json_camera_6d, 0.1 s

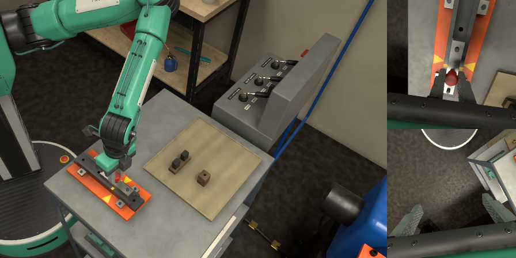R -597 74 799, -11 63 77, 88 -29 36, 110. L -231 140 1016, -18 68 71, 59 -51 63, 22. Camera 990, 11 -63 -77
{"right": {"position": [-0.597, 0.074, 0.799], "rotation": [-0.455, -0.723, 0.521, 0.884, -0.294, 0.363], "gripper": 0.110}, "left": {"position": [-0.231, 0.140, 1.016], "rotation": [-0.789, -0.532, 0.307, 0.587, -0.509, 0.629], "gripper": 0.022}}

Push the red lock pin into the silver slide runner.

{"right": {"position": [-0.597, 0.074, 0.799], "rotation": [-0.455, -0.722, 0.520, 0.884, -0.295, 0.364], "gripper": 0.110}, "left": {"position": [-0.232, 0.145, 1.024], "rotation": [-0.790, -0.531, 0.308, 0.588, -0.509, 0.629], "gripper": 0.000}}
